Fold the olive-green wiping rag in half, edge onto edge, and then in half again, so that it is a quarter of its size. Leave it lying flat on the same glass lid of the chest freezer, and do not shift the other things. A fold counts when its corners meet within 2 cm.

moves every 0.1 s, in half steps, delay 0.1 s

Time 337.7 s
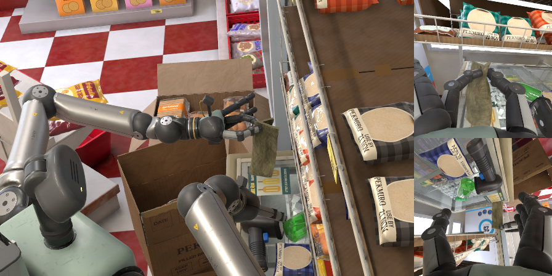C538 R495774532524579557407500538122t500429645i523569647m500569647r477569647e500737423 L501774613599496490490499400003t500514646i523395627m500493644r477396628e357756634

hold
hold
hold
hold
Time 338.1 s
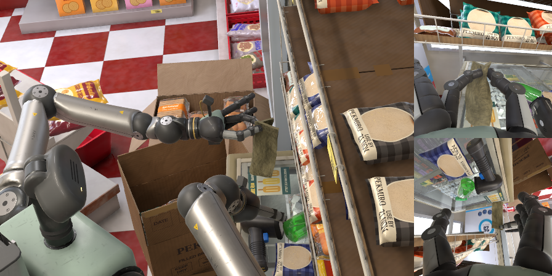C538 R495774532524579557407500538122t500429645i523569647m500569647r477569647e500737423 L501774613599496490490499400003t500514646i523395627m500493644r477396628e357756634

hold
hold
hold
hold
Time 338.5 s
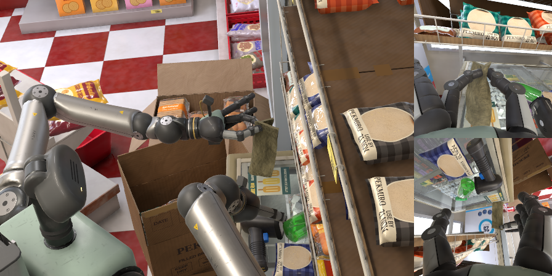C538 R495774532524579557407500538122t500429645i523569647m500569647r477569647e500737423 L501774613599496490490499400003t500514646i523395627m500493644r477396628e357756634

hold
hold
hold
hold
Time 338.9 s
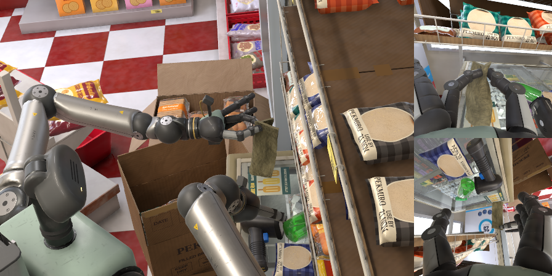C538 R495774532524579557407500538122t500429645i523569647m500569647r477569647e500737423 L501774613599496490490499400003t500514646i523395627m500493644r477396628e357756634

hold
L503504503505496503500
L510510508511492505500
L515514514515488505500
L517518514517488508500e526478491
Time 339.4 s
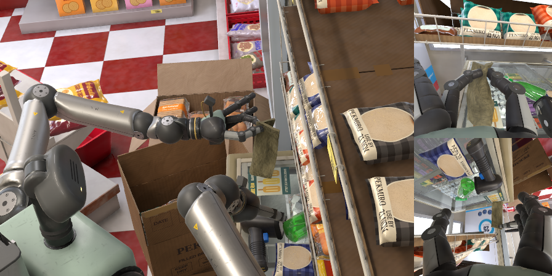C538 R495774532524579557407500538122t500429645i523569647m500569647r477569647e500737423 L502775614600499493493503400003t500514646i523395627m500493644r477396628e358755633

L515522505519490508500e532460485
L511524496521492509500e535450479
L503524484519494508500e534448475
L498522473517496506500e535448471
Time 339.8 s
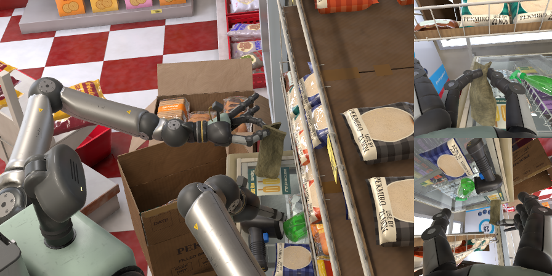C538 R495774532524579557407500538122t500429645i523569647m500569647r477569647e500736423 L506780615600505501500517401003t500514646i523395627m500493644r477396628e364748630

L495518466514496503500e533452470
L493514466512498503500e531460472
L492512470510498502500e526468477
L495508478506498501500e520476482
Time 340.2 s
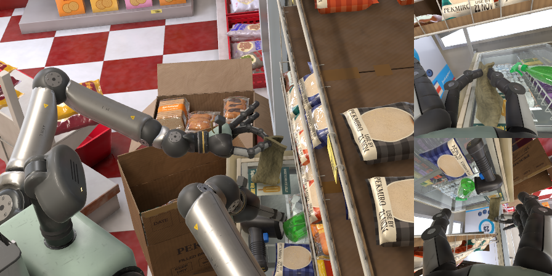C538 R495774532524579557407500538122t500429645i523569647m500569647r477569647e500737423 L506785609600508504501527404003t500514646i523395627m500493644r477396628e371737624

L497502487504500501500e513488488
L497500495e505496497
hold
hold
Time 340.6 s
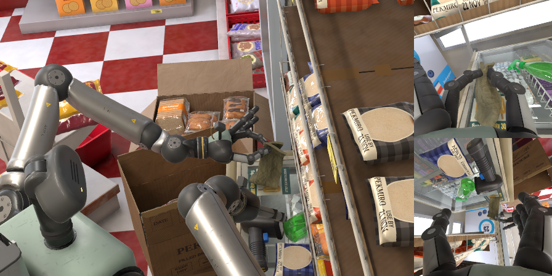C538 R495774532524579557407500538122t500429645i523569647m500569647r477569647e500737423 L505786606600509505502531405003t500514646i523395627m500493644r477396628e374734622

hold
hold
hold
L502502492502498500500
L506506483504496501500
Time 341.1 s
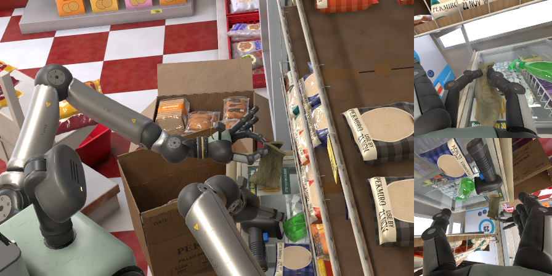C538 R495774532524579557407500538122t500429645i523569647m500569647r477569647e501737423 L505786606599509505502531405003t500514646i523395627m500493644r477396628e374734622

L510510472506494499500
L513512468508492500500
L514514466510492502500e544494477
L513514468510492502500e542494476
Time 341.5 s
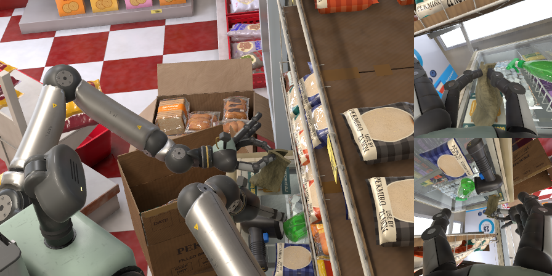C538 R495774532524579557407500538122t500429645i523569647m500569647r477569647e500737423 L508789600599509510506536407003t500514646i523395627m500493644r477396628e380734620

L511518468510492502500e541498480
L511518470508494502500e539502482
L508514475506496501500
L506512481503496503500
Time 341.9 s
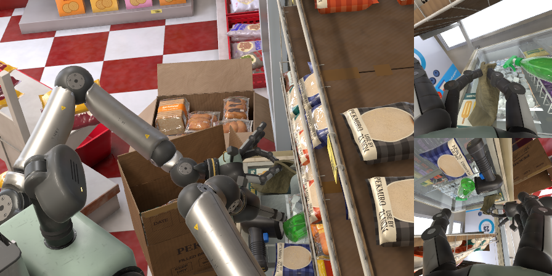C538 R495774532524579557407500538122t500429645i523569647m500569647r477569647e500737423 L511792594598510515510541409003t500514646i523395627m500493644r477396628e388733615

L502506490
L498500498502500500500
hold
hold
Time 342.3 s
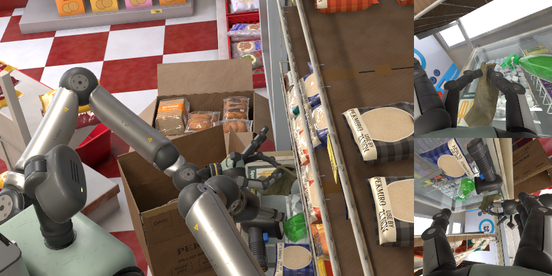C538 R495774532524579557407500538122t500429645i523569647m500569647r477569647e500737423 L512794592598511517510543410003t500514646i523395627m500493644r477396628e391733614

hold
hold
hold
L498498502
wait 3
L492486507496502499500
L489474514490504498500
R496498499 L485460521486506497500
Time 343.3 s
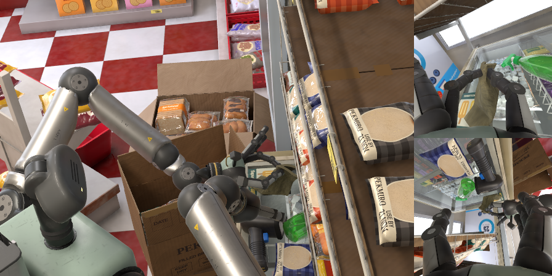C538 R495774532523579557407500538122t500429645i523569647m500569647r477569647e500737423 L512793592598511516510542410003t500514646i523395627m500493644r477396628e390733614

L484452527482506496500
L481444529480508496500
L481444531480508496500
L481448539480508498500
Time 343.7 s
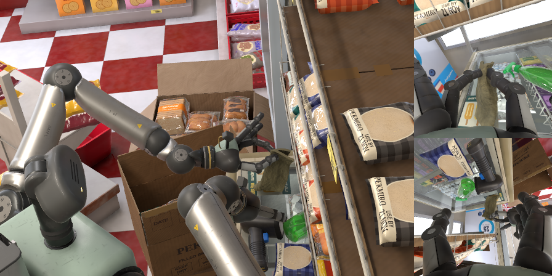C538 R495774532523579557407500538122t500429645i523569647m500569647r477569647e500737423 L509784597599510510506531405003t500514646i523395627m500493644r477396628e379731618

L484458546480508498500
L486474554484506499500e457528529
L489488561486504499500e463538531
L492494566488502499500
